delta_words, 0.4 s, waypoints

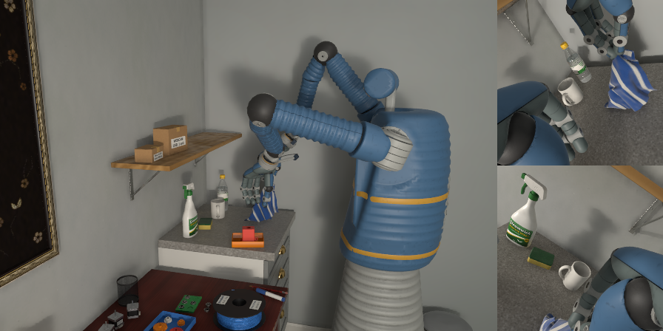R 110 532 2087, 0 100 0, -96 0 27, 0, tips 28 72 194, 37 86 198, 7 87 198, -22 85 194. L 57 571 1841, 0 100 0, 57 0 -82, 41, tips 27 -41 198, 37 -108 199, 7 -108 199, -22 -109 194. Camera 1637, 0 21 98, 100 0 0

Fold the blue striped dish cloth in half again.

R right 0t501514494i499491496m500496498r500500500 L right 0 close 1t500499500r500500500
